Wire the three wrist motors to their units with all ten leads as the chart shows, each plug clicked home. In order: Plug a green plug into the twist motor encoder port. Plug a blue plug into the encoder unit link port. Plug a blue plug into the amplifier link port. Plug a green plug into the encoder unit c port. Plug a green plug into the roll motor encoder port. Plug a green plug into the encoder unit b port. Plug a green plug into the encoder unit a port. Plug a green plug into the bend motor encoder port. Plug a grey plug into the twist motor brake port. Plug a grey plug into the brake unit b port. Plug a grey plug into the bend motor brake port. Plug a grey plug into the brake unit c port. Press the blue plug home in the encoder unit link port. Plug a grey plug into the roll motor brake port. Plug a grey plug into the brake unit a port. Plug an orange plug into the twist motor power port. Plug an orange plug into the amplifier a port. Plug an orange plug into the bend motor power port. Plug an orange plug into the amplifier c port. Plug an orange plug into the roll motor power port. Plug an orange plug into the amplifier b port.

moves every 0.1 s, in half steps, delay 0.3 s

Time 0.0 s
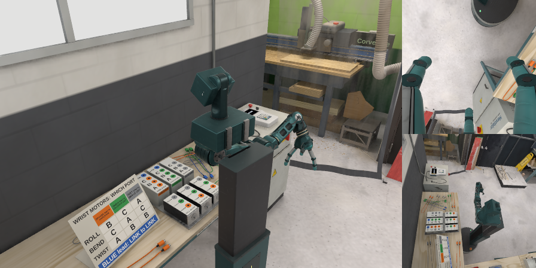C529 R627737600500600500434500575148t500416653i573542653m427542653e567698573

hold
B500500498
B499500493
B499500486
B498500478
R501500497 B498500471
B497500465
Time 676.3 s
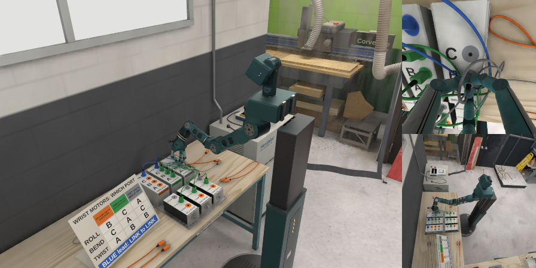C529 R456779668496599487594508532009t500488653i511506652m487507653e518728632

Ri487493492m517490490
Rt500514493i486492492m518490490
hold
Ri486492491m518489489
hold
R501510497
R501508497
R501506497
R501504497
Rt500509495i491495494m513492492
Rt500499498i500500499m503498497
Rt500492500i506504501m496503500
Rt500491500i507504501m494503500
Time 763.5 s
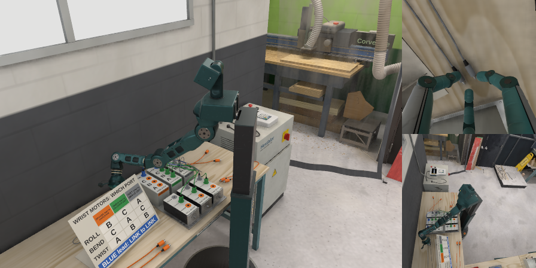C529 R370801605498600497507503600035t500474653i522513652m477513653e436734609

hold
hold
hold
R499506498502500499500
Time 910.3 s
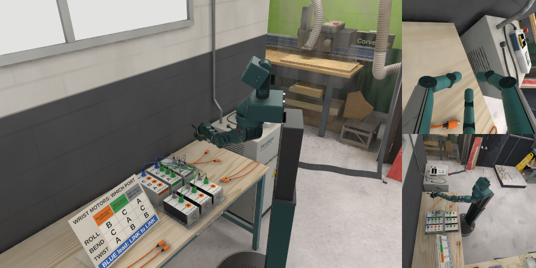C529 R500781746531565569594466490033t500475652i521512653m479512652e525727644

R500542500e500542500
R500542500e500542500
R500542500e500544500
R500540500e500544500
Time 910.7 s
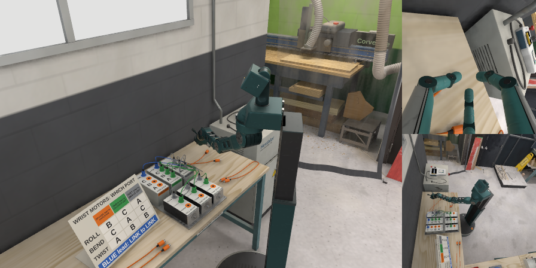C529 R500790746531565569594466490033t500475652i521512653m479512652e525736644

R500538500e499544498
R500530500e501546497
R500518500
hold
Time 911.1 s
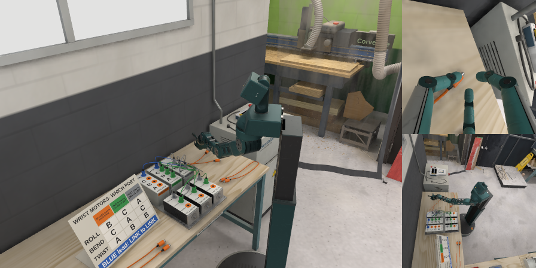C529 R500799746531565569594466490033t500475652i521512653m479512652e525745644

hold
hold
hold
R499502498i499499500
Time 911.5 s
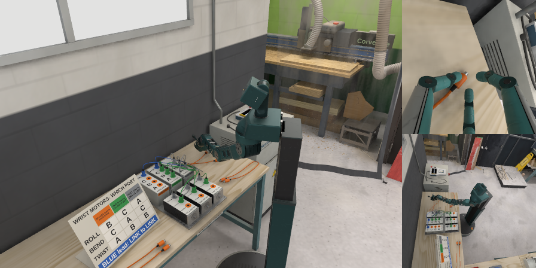C529 R500802746531565569594466490033t500475652i521512653m479512652e525751644

R499506498t500504499i495497498m505497498
R499510498t500501500i499500500m501500500
R498512501499498503500t500504499i495497498m504497499
R498512501t500499501i501500501m499501501
R500512500498498501500i502501501
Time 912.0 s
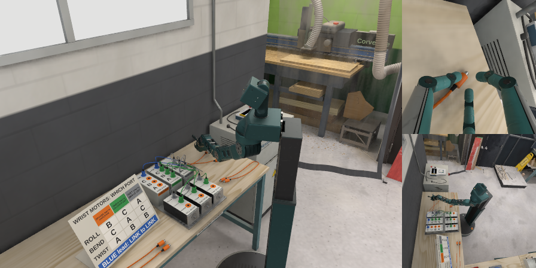C529 R500803746531565569594466490030t500476652i520511652m480512652e525751644

R499512498t500499501
R499512498500498500500i501501500
R499512498
hold
